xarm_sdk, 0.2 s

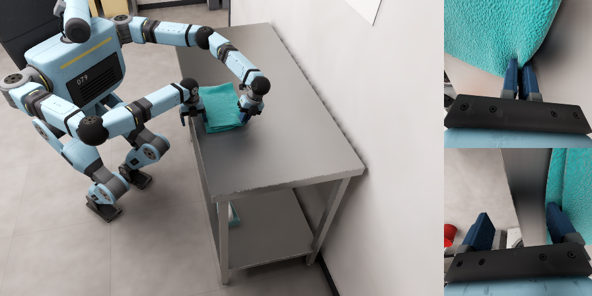R 590 93 916, 2 2 -100, 71 71 3, 80. L 774 205 924, -27 -26 -93, 66 66 -37, 7. Camera 1281 -736 1887, -37 57 -73, 84 54 -1
right.set_servo_cartesian([589.8, 92.6, 916.3, 178.4, 0.2, 135.1])
right.set_gripper_position(724)
left.set_servo_cartesian([774.2, 204.6, 924.2, -158.2, -0.2, 134.9])
left.set_gripper_position(60)

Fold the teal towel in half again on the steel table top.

right.set_servo_cartesian([589.7, 92.4, 914.9, 178.7, 0.1, 135.2])
left.set_servo_cartesian([775.0, 204.7, 923.5, -158.2, -0.2, 134.9])
left.set_gripper_position(47)
